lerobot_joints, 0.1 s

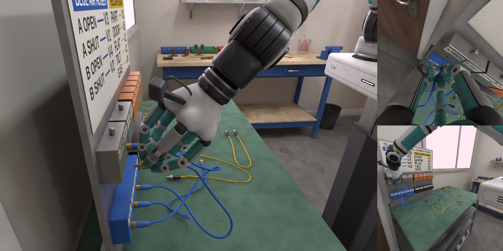R joints -40 51 72 133 -30 -1, 725 443 282, 64 6 -77, -14 -97 -20, 10, tips 0 -13 147, 12 -4 147, 7 10 147, -6 13 147, -14 -7 148. Torso joints 849. Base. Camera 662 797 520, 0 -90 -45, -100 -1 1
{"j1.pos": -40.3, "j2.pos": 51.1, "j3.pos": 72.4, "j4.pos": 133.1, "j5.pos": -30.3, "j6.pos": -1.4, "grip.pos": 6, "thumb_x.pos": 0.0, "thumb_y.pos": -12.6, "thumb_z.pos": 147.1, "index_x.pos": 12.1, "index_y.pos": -3.9, "index_z.pos": 147.0, "middle_x.pos": 7.3, "middle_y.pos": 9.9, "middle_z.pos": 146.8, "ring_x.pos": -6.1, "ring_y.pos": 12.8, "ring_z.pos": 147.5, "little_x.pos": -14.1, "little_y.pos": -7.2, "little_z.pos": 148.2, "t1.pos": 849.5, "forward.pos": 0.0, "left.pos": 0.0, "turn_left.pos": 0.0}

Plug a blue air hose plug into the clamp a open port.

{"j1.pos": -40.3, "j2.pos": 51.1, "j3.pos": 72.5, "j4.pos": 133.1, "j5.pos": -30.3, "j6.pos": -1.3, "grip.pos": 4, "thumb_x.pos": 0.0, "thumb_y.pos": -12.3, "thumb_z.pos": 147.0, "index_x.pos": 11.4, "index_y.pos": -3.6, "index_z.pos": 146.7, "middle_x.pos": 6.9, "middle_y.pos": 10.2, "middle_z.pos": 146.9, "ring_x.pos": -9.1, "ring_y.pos": -6.2, "ring_z.pos": 139.4, "little_x.pos": -1.6, "little_y.pos": 10.3, "little_z.pos": 138.2, "t1.pos": 849.5, "forward.pos": 0.0, "left.pos": -0.1, "turn_left.pos": 0.0}
